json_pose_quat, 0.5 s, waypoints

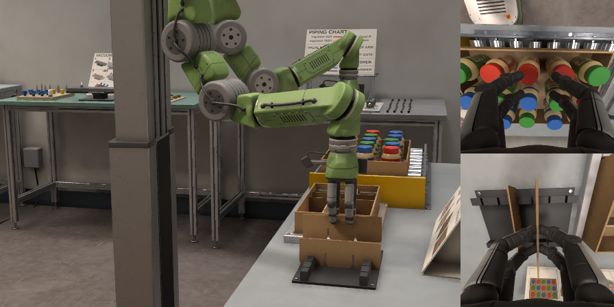R 437 -359 41, 1 0 -100, 10 99 0, 0, tips 19 -5 146, 18 7 147, -18 7 146, -18 -6 145. L 442 359 136, 0 0 -100, 11 99 0, 44, tips 18 30 147, 18 -30 147, -18 -30 147, -18 30 147. Base. Camera 454 -1881 474, -17 97 -19, 99 17 -1
{"right": {"position": [0.437, -0.359, 0.041], "rotation": [0.003, 0.051, 0.999, -0.001], "gripper": 0.000, "thumb": [0.019, -0.005, 0.146], "index": [0.018, 0.007, 0.147], "middle": [-0.018, 0.007, 0.146], "ring": [-0.018, -0.006, 0.145]}, "left": {"position": [0.442, 0.359, 0.136], "rotation": [0.001, 0.053, 0.999, 0.000], "gripper": 0.044, "thumb": [0.018, 0.030, 0.147], "index": [0.018, -0.030, 0.147], "middle": [-0.018, -0.030, 0.147], "ring": [-0.018, 0.030, 0.147]}, "base": [0.000, 0.000, 0.000]}

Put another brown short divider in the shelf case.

{"right": {"position": [0.432, -0.252, 0.074], "rotation": [0.000, 0.051, 0.999, -0.001], "thumb": [0.019, 0.018, 0.132], "index": [0.018, -0.027, 0.124], "middle": [-0.018, -0.025, 0.125], "ring": [-0.018, 0.024, 0.126]}, "left": {"position": [0.442, 0.360, 0.136], "thumb": [0.018, 0.030, 0.146]}}
